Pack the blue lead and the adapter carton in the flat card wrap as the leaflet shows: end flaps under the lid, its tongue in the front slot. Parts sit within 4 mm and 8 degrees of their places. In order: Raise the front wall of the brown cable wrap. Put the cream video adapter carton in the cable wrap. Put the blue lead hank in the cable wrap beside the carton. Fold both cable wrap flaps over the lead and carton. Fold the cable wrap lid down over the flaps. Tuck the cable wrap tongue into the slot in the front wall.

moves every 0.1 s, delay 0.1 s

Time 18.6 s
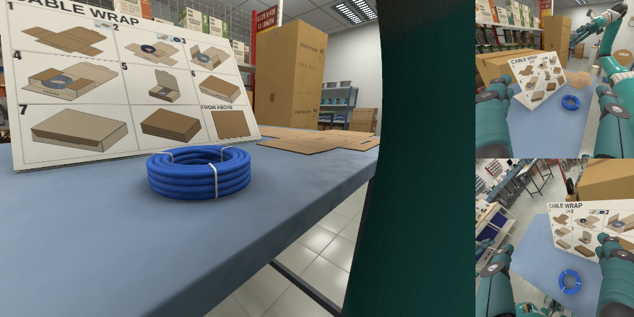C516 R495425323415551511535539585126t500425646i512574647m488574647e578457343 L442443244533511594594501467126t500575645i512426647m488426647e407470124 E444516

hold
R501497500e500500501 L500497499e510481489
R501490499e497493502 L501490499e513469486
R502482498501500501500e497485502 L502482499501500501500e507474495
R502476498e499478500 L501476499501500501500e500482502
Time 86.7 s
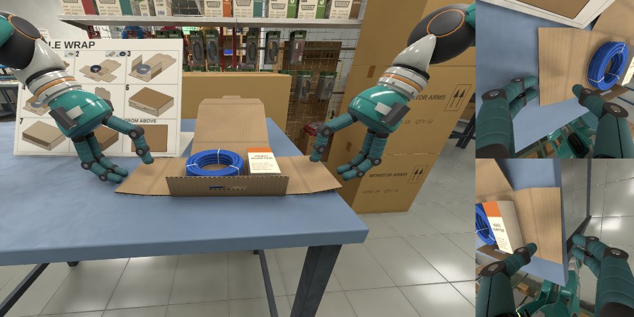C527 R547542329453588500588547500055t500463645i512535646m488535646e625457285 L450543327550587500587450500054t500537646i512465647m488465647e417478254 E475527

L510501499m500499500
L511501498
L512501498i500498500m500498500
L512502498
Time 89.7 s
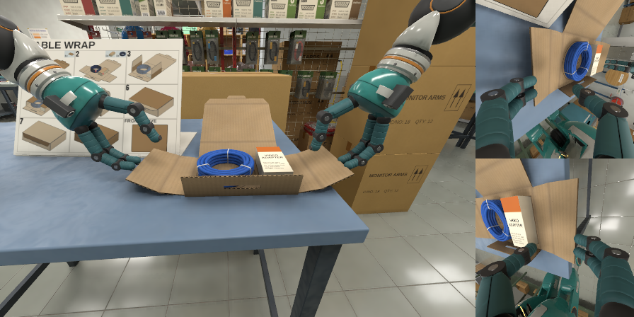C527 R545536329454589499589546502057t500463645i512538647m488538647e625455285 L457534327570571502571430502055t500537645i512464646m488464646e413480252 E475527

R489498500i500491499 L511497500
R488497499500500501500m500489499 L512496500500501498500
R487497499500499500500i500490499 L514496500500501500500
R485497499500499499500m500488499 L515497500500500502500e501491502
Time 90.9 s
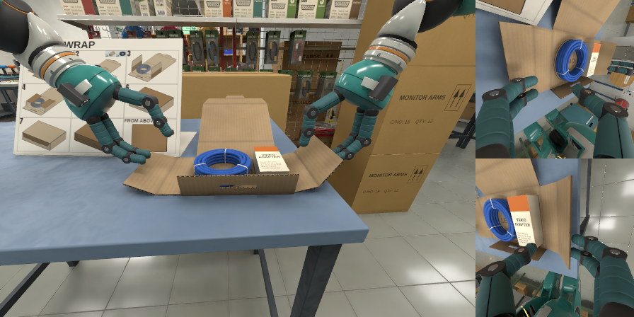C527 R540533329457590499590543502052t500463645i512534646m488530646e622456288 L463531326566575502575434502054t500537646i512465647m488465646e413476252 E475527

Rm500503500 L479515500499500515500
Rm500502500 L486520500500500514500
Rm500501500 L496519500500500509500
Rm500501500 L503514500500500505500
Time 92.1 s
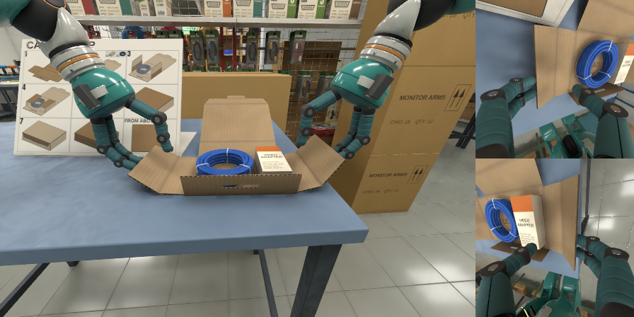C527 R538533329459591499591541502056t500463645i512536646m488537647e621457290 L461536327542591501591458502056t500537646i512463647m488463646e417469255 E475527

R482497500500500492500i500498500m500498500e480501518 L525494499500500510500i500503500m500503500
R479498500500500490500 L524497500500500511500
R480499500501500490500m500497500 L520499501500500509500
R483502500501500492500 L517502500500500507500i500503499m500503500
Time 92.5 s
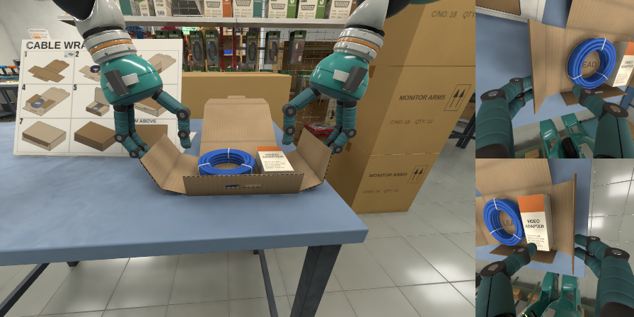C527 R531531330470595499595530502057t500463645i512537646m488537647e613458297 L470533326529596501596471502056t500537645i512463647m488463647e424463258 E475527

R488502500500500495500i500497500m500496500 L512502500500501505500i500504499
R496501500500500497500 L506501500m500504500
R508500500500500501500i500496500 L493500500
R519500500500500504500m500496499 L482501500500500499500
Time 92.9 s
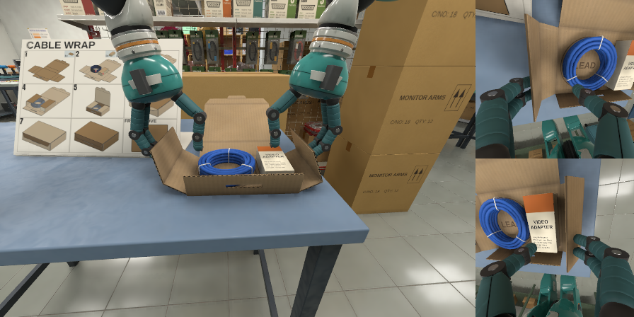C527 R527532329479598499598521502056t500463645i512536647m488537647e607459302 L474534326521598501598479502055t500537645i512464646m488464647e430461260 E475527

R528504500500500509500 L473505499500500497500i500503500
R531508502500500512500 L471508498501499496500
R522507511502501513500i500499500m500498500 L482504497507498498500m500499500
R509503521505502512500i500501500m500500501 L496496495515496500500i500500501
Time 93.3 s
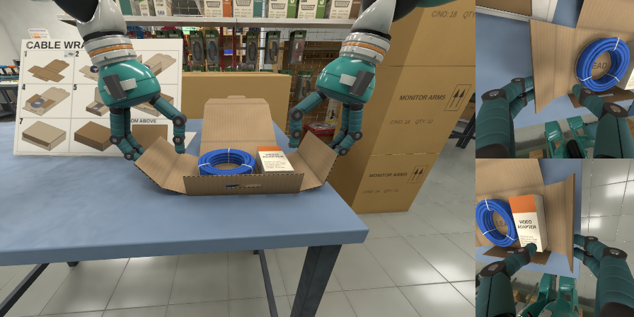C527 R537533330468595500595532502053t500463645i512534647m488534646e617457293 L465536326525597501597475502053t500537645i512466646m488467647e422463257 E475527

R503501522505502509500i500502500m500501501 L504492493519495501500i500498501m500498500
R502500516504502507500m500502500 L505491492519495501500e479473482
R501500509 L506491492518496501500i500499500
R501500505501501502500 L506491492518496501500
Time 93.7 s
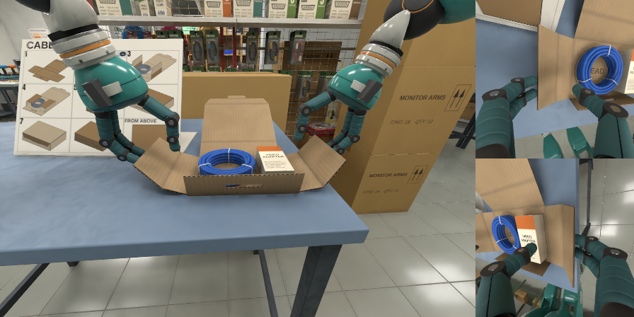C527 R540534338455589507589545502054t500463645i512535647m488535647e621458290 L465533324523594527597476502055t500537645i512465647m488465647e411454250 E475527

L506494493515496500500
L504495496510497500500
L502497498506498500500
L501498499
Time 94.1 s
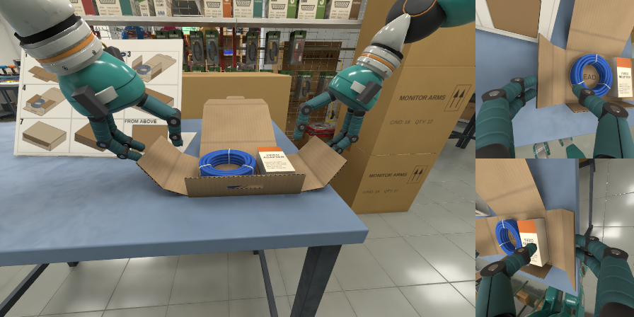C527 R540534340453588508588547502055t500463645i512535647m488536646e621458290 L467530322520586548597476502055t500537645i512464647m488463647e408447246 E475527

L500500499501500500500m500502500
L500500500
hold
Lm500503500
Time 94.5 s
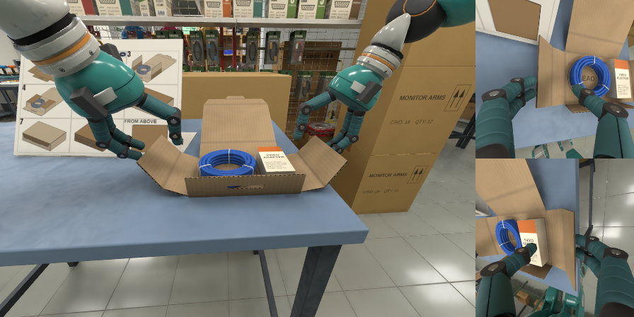C527 R540534339453588508588547502055t500463645i512535647m488536646e621458290 L467530321520584550597476502055t500537645i512464647m488463647e408447245 E475527

Rt500496500i500505500m500504500 L501500500500500499500t500504500i500496500m500498500
Rt500487500i500513500m500513500 L500498500500500496500t500513500i500488499m500488499
Rt500486500i500514500m500514500 L500496501499500494500t500521500i500480500m500477499
R499500501 L499495501499500492500t500524500i500474500m500469498
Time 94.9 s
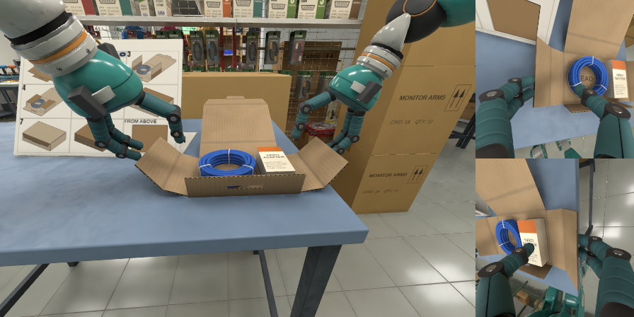C527 R540534339453588508588547502069t500456645i512543647m488543647e621458290 L467529321523583550596472502069t500544646i512458647m488457647e407447245 E475527

R498499501500499500500t500495500 L499495501499500491500t500528499i500472499m500472499
R497499501 L499495501499500491500t500517500i500481499m500484500
R497499501 L499495502499500492500t500510500i500489499m500493500
R498499501500499500500i500501500 L499495502499500492500t500504500
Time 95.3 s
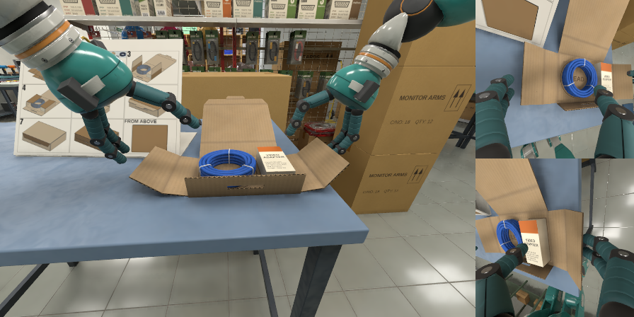C527 R539534340453588507588547502084t500449645i512550647m488550646e621458290 L467526322533581549592461503126t500572646i512428646m488426646e403449242 E475527

R498499501 L500495501499500492500
R498499501 L500495501500500491500
R498499501500499500500 L499496501500500492500e492507495
L499496501499500494500
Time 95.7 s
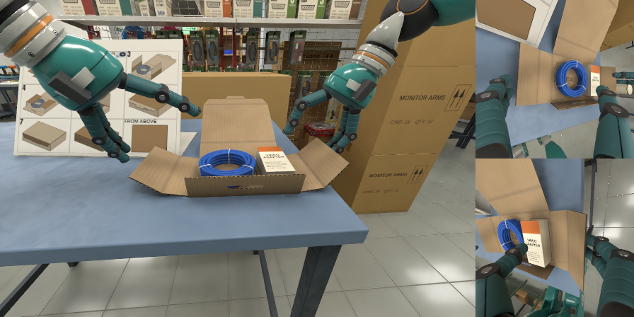C527 R538533340453588507588547503084t500449645i512550647m488550646e620459291 L467524323543576548586450503126t500576646i512426646m488426646e399453239 E475527

R499500500 L499497501499500495500
L500498501
L500500500500500498500
R500500500 L501500500
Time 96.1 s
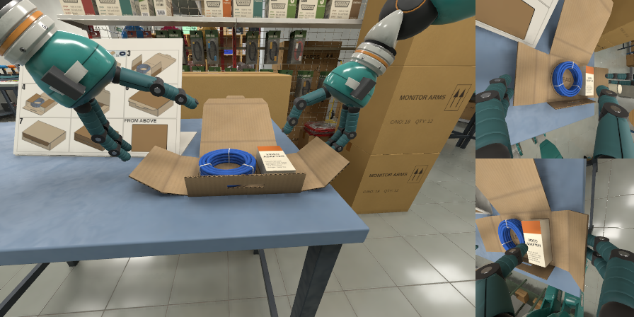C527 R538533340453588506588547504085t500448645i512551647m488550646e620458291 L467523323547574547583445504126t500576646i512426646m488426646e397455238 E475527

L500500500
hold
hold
L500508500
L500515500500499500500
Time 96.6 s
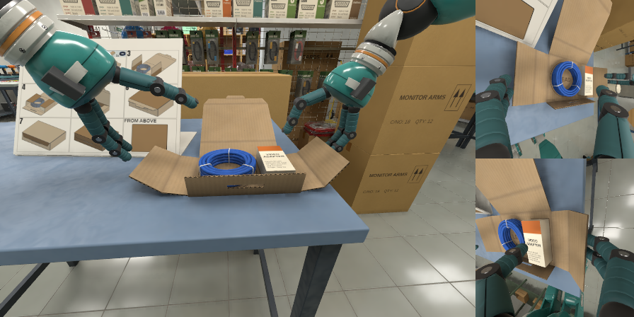C527 R538533340453588506588547504085t500448645i512551647m488550646e620458291 L467523323548574548583444503126t500576646i512426646m488426646e397455238 E475527

L502513500
L504505500
R499498501 L508497500500500502500
R499497501 L512491501500500504500
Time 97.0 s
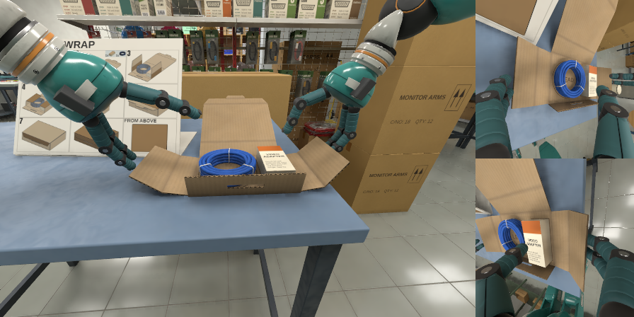C527 R538533340453588506588547504085t500448645i512551647m488550646e620458291 L468527323547574548583444504126t500576646i512426646m488426646e398457239 E475527

R498497501 L518487502500500507500
R498498500 L522488501499500509500
R497498500 L523491501499500510500
R496499500 L523496501500500511500
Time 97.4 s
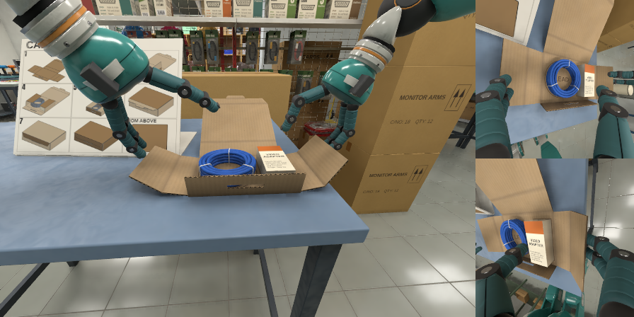C527 R537532341453588506588547504085t500448645i512551647m488551646e620458291 L476522323539579547588454504126t500576646i512426646m488426646e405449244 E475527

R496500500 L522501501500500512500e533482516
R497500500 L520504501499500512500
R497501500 L518507502499500512500
R496502499 L516511501499500511500
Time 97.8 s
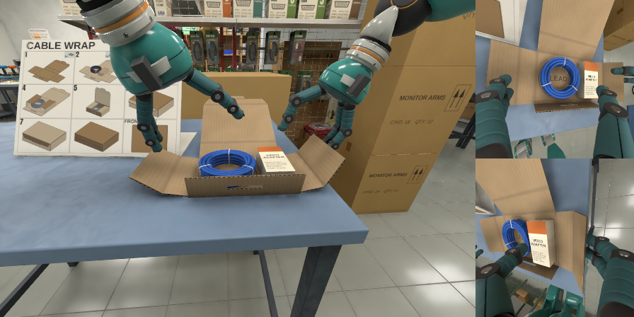C527 R535532341453588507588547504085t500448645i512551647m488551646e619459292 L485524324525585547595470505126t500576646i512426646m488426646e418442251 E475527

R496501500 L513508501500500509500
R496500500m500499501 L510506500500500506500
hold
Ri500499500 L502501500
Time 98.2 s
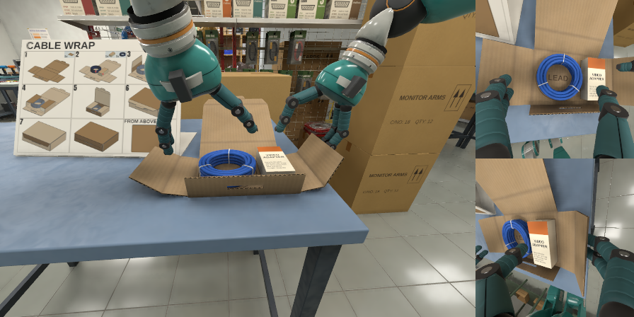C527 R534532341453588506588547504085t500449645i512551647m488552647e618459293 L490527324515588546598481505126t500576646i512426646m488426646e428441255 E475527

L500500500
Rm500498500 L500501500500500500500
hold
L497499500500500499500
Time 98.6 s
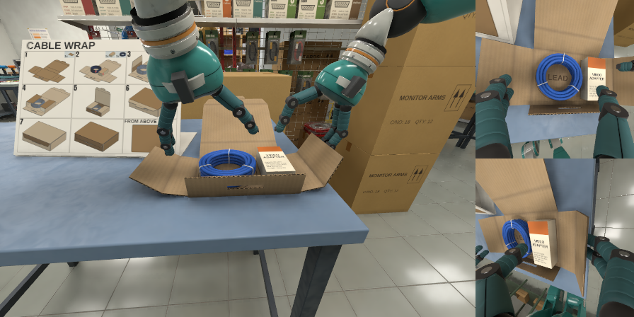C527 R534532340453588506588547504085t500448645i512551647m488551647e618460293 L490527324515587546598481505126t500576646i512426646m488426646e429441256 E475527

Rm500498500 L484496499501500492500
L469494498501500485500
L461494497501500481500
L460496497500500480500
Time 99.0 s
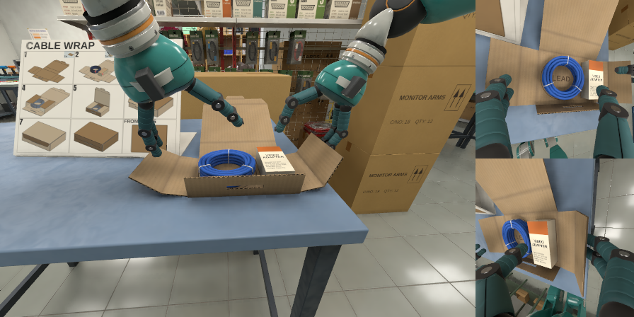C527 R534532340453588506588547504085t500448645i512551647m488551647e618460293 L481525324527584547594467505126t500576646i512426646m488426646e419443252 E475527

L459504498500500480500
R500500500 L460513498501500482500
L477514499501500489500
L496508500
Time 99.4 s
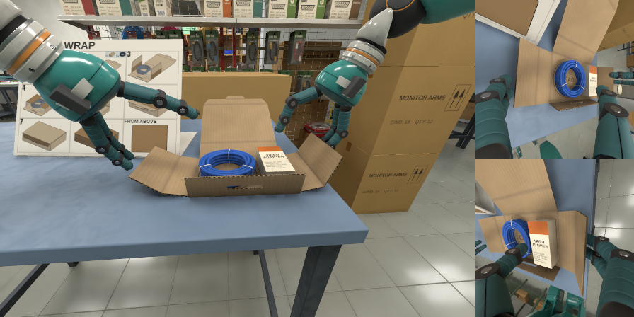C527 R534532340453588506588547504085t500448645i512551647m488550647e618459293 L465528323548573548582443505126t500576646i512426646m488426646e398456239 E475527

Rm500498499 L508502501
L508501500500500500500
L506500500e504495504
L505499500e504495504
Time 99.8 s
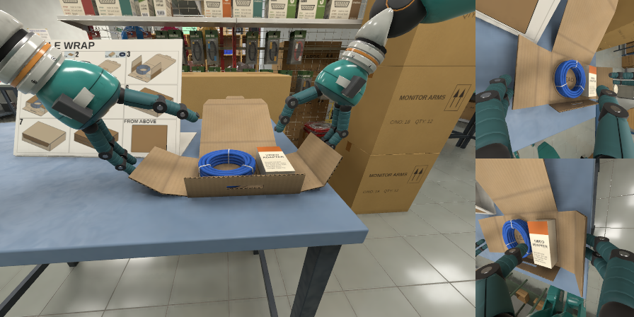C527 R534532340453588506588547504084t500448645i512550647m488550646e618459293 L467529323550572548581441504126t500576646i512426646m488425646e397459238 E475527

Rm500499500 L504498500m500502501e502497502
Le501499501
Rm500499501
Lm500503502
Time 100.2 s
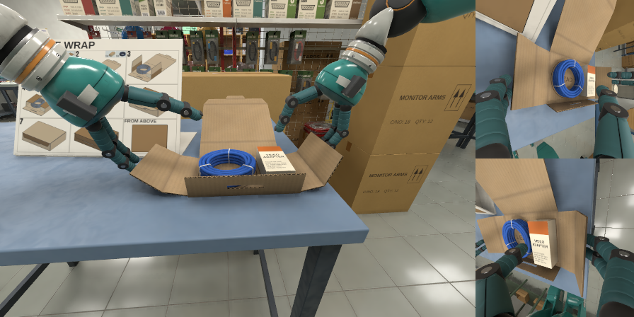C527 R534532340453588506588547504085t500448645i512550647m488550646e618459293 L469528323550572548581442504126t500576646i512426646m488424646e398458239 E475527

Rm500499501 L500501500500501500500
L498501499500505502500m500503502
L496501497500510505500
Rm500499500 L495501496500512507500m500502500
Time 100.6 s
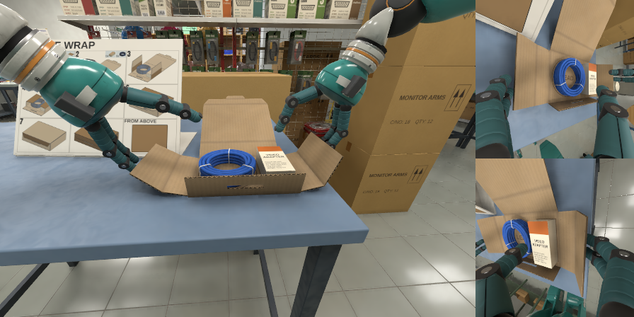C527 R534532340453588506588547504085t500448645i512550647m488550647e618459293 L468528322550573545582443500126t500576646i512426646m488426647e398459239 E475527

L495503496501512507500m500500499
L497504494502513508500m500499499
L499504492502515509500m500498499
L501504491502517509500
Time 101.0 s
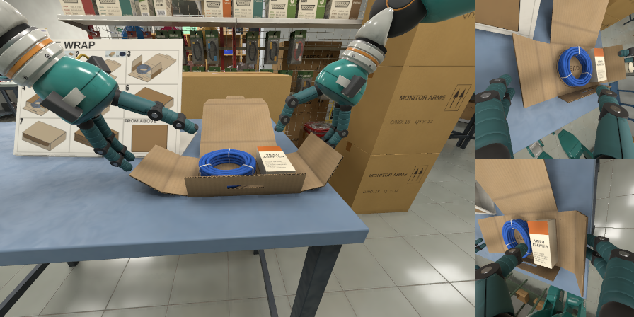C527 R534532340453588506588547504085t500448645i512550647m488550647e618459293 L466530320549578537587454483126t500576646i512426646m488427647e397462239 E475527

L501505491502517509500
L500505491503517509500
L501505492503516508500
L505505495501510505500
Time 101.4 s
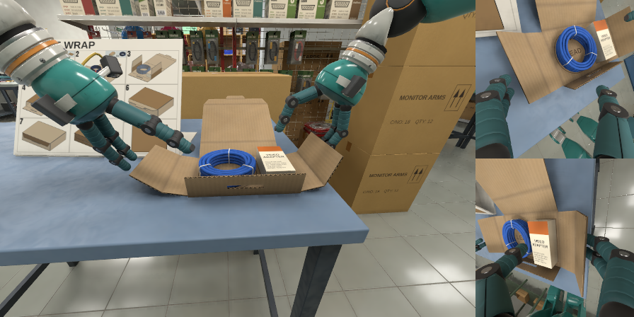C527 R534532340453588506588547504085t500448645i512550647m488550647e618459293 L467532316547584528585466459126t500576646i512426646m488426647e398463240 E475527

L509505498
R499500500 L509502500
L507499500500500500500
R498500500 L508494501i500503501
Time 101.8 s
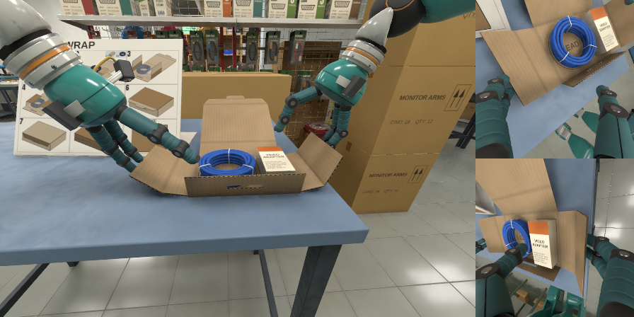C527 R534532340453588506588547504085t500448645i512550647m488551647e618459293 L470533315546585526583469454126t500576646i512423645m488426647e400463242 E475527

R498500500m500499500 L511490501i500505502
R498500500 L514488501
R498500500 L517488501i500507503e508489506
L518492501501501501500
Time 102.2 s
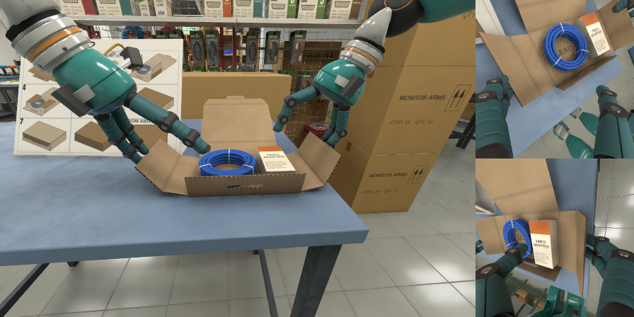C527 R533532340453588506588547504085t500448645i512551647m488551647e618460293 L474529315545585526583470454126t500576646i512422645m488426646e402460243 E475527

R499501500 L519496500502501503500i500508504
L519500500502501503500i500509504
L518503500502501503500i500510504
R500500500 L516505500502500503500m500501501
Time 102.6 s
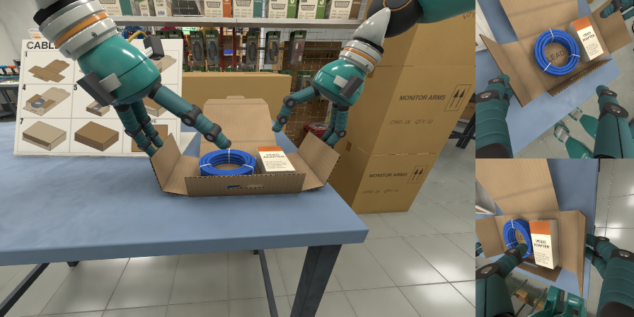C527 R533532340453588506588547504085t500448645i512551647m488551647e617460294 L481527316541586529585475453126t500576646i512424646m488425646e406455247 E475527

L515507500502500503500i500509503
L513507499501500502500
Rm500498500 L510505499500500502500m500501500
L506503499i500504502
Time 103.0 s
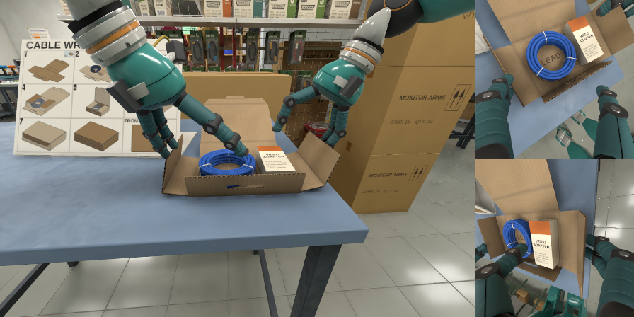C527 R533532340453588506588547504085t500448645i512551647m488551647e617460294 L486529316537587532586481452126t500576646i512428648m488426647e412453250 E475527

L502502500i500504501
L500501500500500499500i500503501
Li500502500
Li500501500
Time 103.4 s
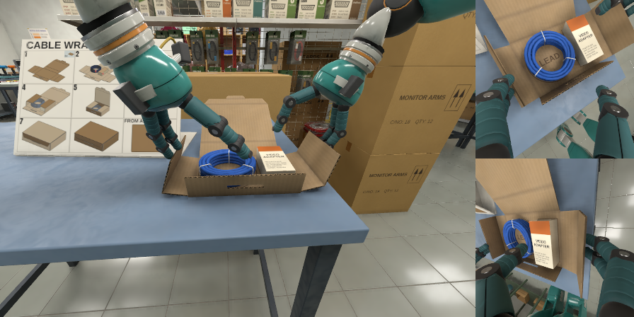C527 R533532340453588506588547504085t500448645i512551647m488551647e617460294 L487529316536588532586482452126t500575646i512429648m488426647e413452251 E475527

L498501500499500499500i500501500
L488498500498500497500i500500501
L478495501497498495500i500499500
L475498505497489494500
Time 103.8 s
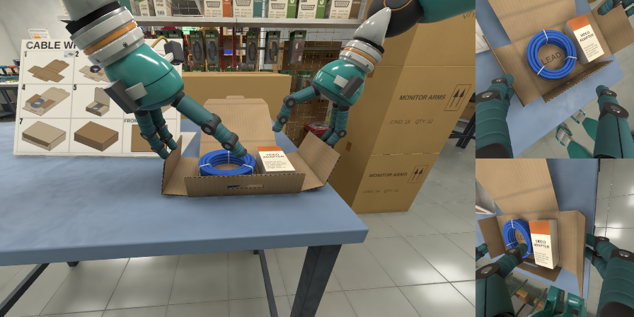C527 R533532340453588506588547504085t500448645i512551647m488551647e617460294 L484529316538587531586479453126t500575646i512428648m488426646e411453250 E475527

L478503510498479495500
L486505512500475497500
L492506511502475499500i500498499e511484504
L495507510503476501500
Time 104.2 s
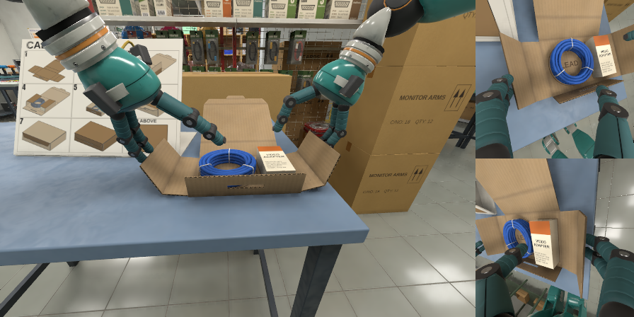C527 R533532340453588506588547504085t500448645i512551647m488551646e617460294 L476530320533585540594473481126t500575646i512428647m488426646e407452247 E475527

L497507509502478501500
R498502500 L507507507500486500500
R496504500 L517506504499495500500
R494505500 L521508502498499500500
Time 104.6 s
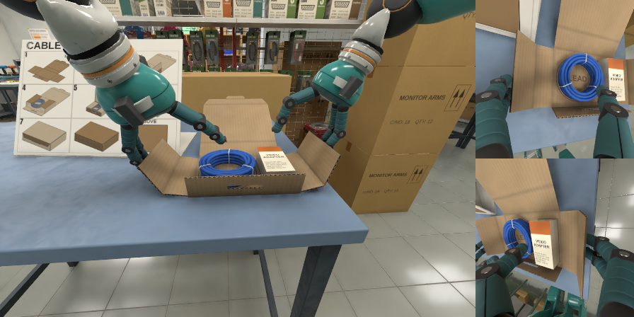C527 R532533340453588506588547504085t500448645i512551647m488551646e617460294 L477533323521585548596474504126t500575646i512426647m488426646e414449250 E475527

R494505499 L519509501
R492505499500500498500 L514507500502499501500
R490503499501499496500 L510504499506499501500e507500504
R488498500501499496500m500497501 L509499498508499501500m500501501
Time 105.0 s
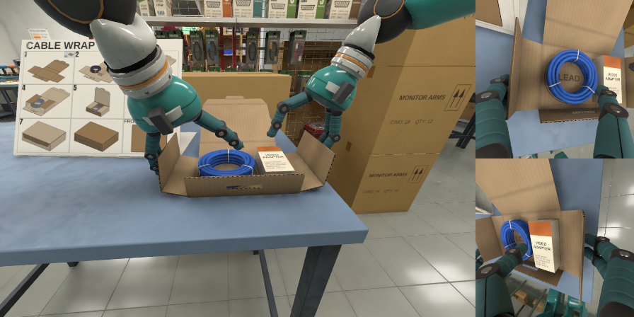C527 R530535340455589506589545504085t500448645i512551646m488551646e615461296 L484536324519585549597475505126t500575646i512426647m488425646e419452254 E475527

R487494500500500496500 L510493498508498501500
R486492500500500495500m500496501e487495509 L512491499508498501500m500504502
R486493499500500495500 L513492499508498501500m500507503
R485494499501500496500m500494500 L513493498508498501500m500508503
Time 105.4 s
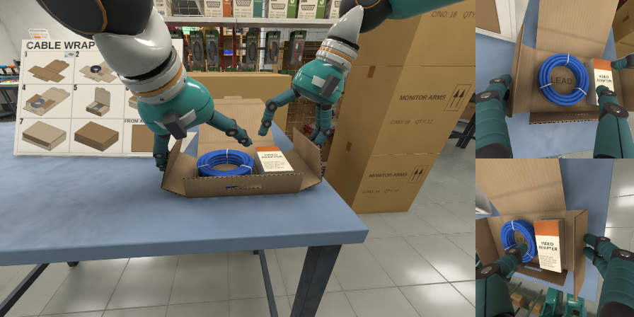C527 R525532340462592507592538505087t500448645i512552646m488553647e611461299 L488533323516579559597477505126t500576646i512426646m488421644e421452255 E475527

R485497499501500496500i500497500m500493500 L513495498508498501500m500510504
R484498499500500495500 L514496499508499501500m500511504
R484499500500500495500m500493500 L514498499508499500500m500511504
R489500500m500493501 L510499499m500512504
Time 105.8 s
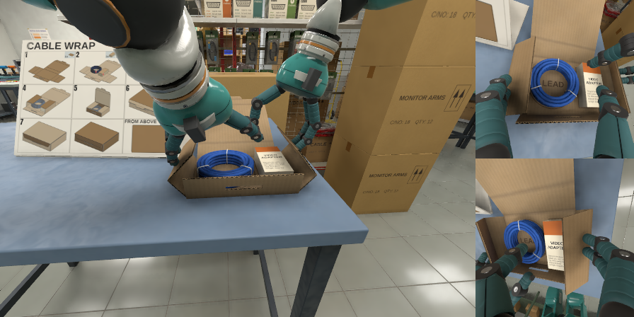C527 R519531340469595507595531505086t500448645i512551646m488552646e604460303 L493531323513572569598479505126t500576646i512426646m488422645e424454257 E475527

Rm500492501
Ri500500501 Lm500511504
Ri500501500
Rm500492501
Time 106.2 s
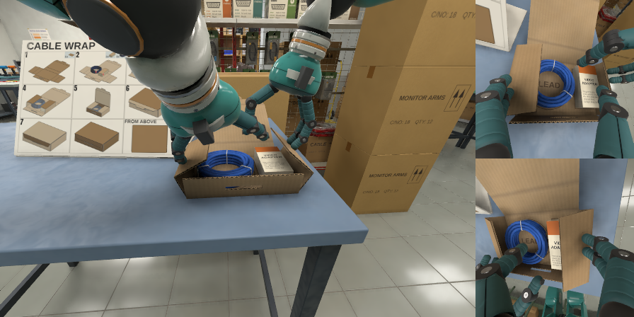C527 R518531340471595507596529505085t500448645i512550647m488552646e601460305 L494530323512570571598478504126t500576646i512426646m488427646e425455258 E475527

Rm500491501 L500502500500500499500
L501502500
R494502500501499500500 L504502499502498500500m500507503
R489502499501498499500m500492501 L508502498504497501500m500506503e510504505
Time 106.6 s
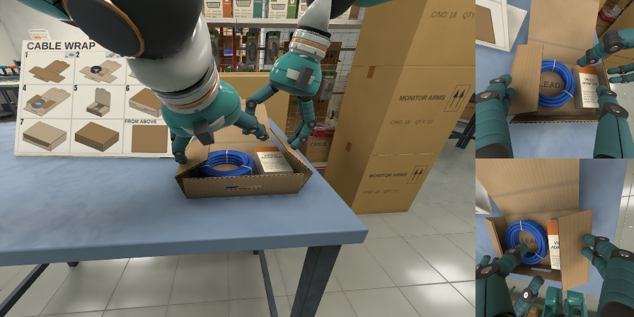C527 R518531340471595507596529505085t500448645i512551647m488551646e601460305 L494530323511569571598479505126t500575646i512426646m488428647e425455258 E475527

R487503499500499499500 L511504497505497502500e515505507
R487504500500499499500 L512507497505498505500m500505502
R490504500500500499500m500496501 L510509498503499508500m500504501
R494504500m500499501 L508511499500499511500
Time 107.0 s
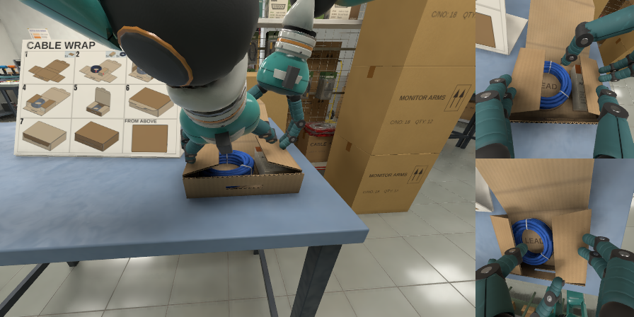C527 R512531339474596506596525507082t500448645i512551646m488544647e596461308 L499531322504564577599486506126t500575646i512426646m488429648e432457261 E475527

R498503501501500500500m500502501 L506512499499499513500m500502500
Rm500504501 L505512499498499513500m500501500
Rm500505500 L503509499498499508500
Rm500506500 L500505499499499503500m500500499
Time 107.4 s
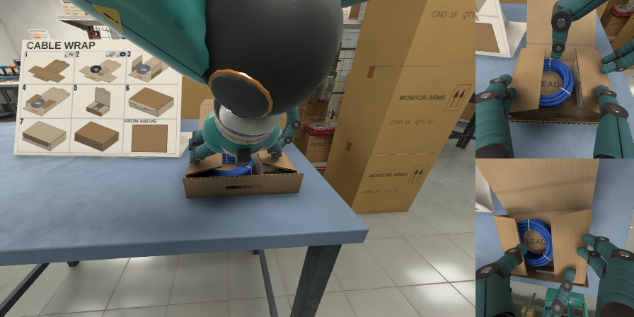C527 R511531339475596507597525507082t500448645i512551646m488544648e594461309 L501535322492564577600505507126t500575646i512426646m488429648e443457263 E475527

Rm500507500
Rm500508500 Lt500499500m500499500
L500503499499500500500
Rm500508499
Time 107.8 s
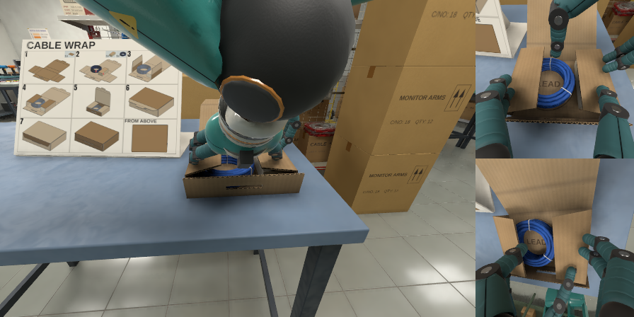C527 R511531339474596507597525507083t500448645i512551646m488547647e595461308 L501535322491563577600506507126t500576645i512426646m488426646e445457264 E475527

R501502500m500508499 Lm500501501
Lm500502501
R504497505498503502500t500493500i500507500m500514498 L500503500t500499500
R511486514495511506500t500485500i500515500m500524497 L501503500m500503501
